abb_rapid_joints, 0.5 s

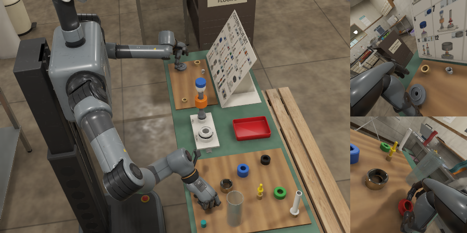R joints 29 77 -86 118 10 -72 134, 417 -351 16, -1 -1 -100, 63 -78 0, 15, tips 17 21 107, 25 60 109, 6 44 68, -13 40 60. L joints -13 39 -5 104 1 -73 74, 448 500 58, 0 0 -100, -52 -86 0, 96, tips 17 13 122, 29 -106 123, 6 -107 124, -13 -41 67. Torso joints 778. Base. Camera 283 -1166 1310, 4 71 -70, 99 -14 -8
T_ROB_R: MoveAbsJ [29.2,77.3,-85.9,118.4,9.9,-71.7,134.2], vmax, fine, tool0;
T_ROB_R: g_MoveTo 15.0;
T_ROB_R: Set_thumb [16.7,20.5,107.4];
T_ROB_R: Set_index [25.1,60.3,109.4];
T_ROB_R: Set_middle [5.6,43.9,68.4];
T_ROB_R: Set_ring [-13.2,40.2,60.4];
T_ROB_L: MoveAbsJ [-13.1,39.1,-4.9,103.8,1.4,-72.9,74.5], vmax, fine, tool0;
T_ROB_L: g_MoveTo 96.0;
T_ROB_L: Set_thumb [16.6,12.8,121.9];
T_ROB_L: Set_index [29.1,-105.9,123.4];
T_ROB_L: Set_middle [5.6,-107.3,124.4];
T_ROB_L: Set_ring [-13.1,-40.5,66.5];
Set_torso [777.8];
Set_base [0.0,0.0,0.0];

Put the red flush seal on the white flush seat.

T_ROB_R: MoveAbsJ [34.7,72.0,-86.9,124.3,11.2,-79.4,130.0], vmax, fine, tool0;
T_ROB_R: g_MoveTo 11.3;
T_ROB_R: Set_thumb [17.7,22.5,107.3];
T_ROB_R: Set_index [25.1,56.1,107.2];
T_ROB_R: Set_middle [5.6,44.4,65.7];
T_ROB_R: Set_ring [-13.3,42.0,58.2];
T_ROB_L: MoveAbsJ [-13.1,39.2,-4.9,103.9,1.5,-72.9,74.5], vmax, fine, tool0;
T_ROB_L: Set_thumb [16.6,13.1,122.1];
T_ROB_L: Set_index [28.9,-106.1,123.3];
T_ROB_L: Set_middle [5.6,-107.5,124.4];
T_ROB_L: Set_ring [-13.2,-40.5,66.6];
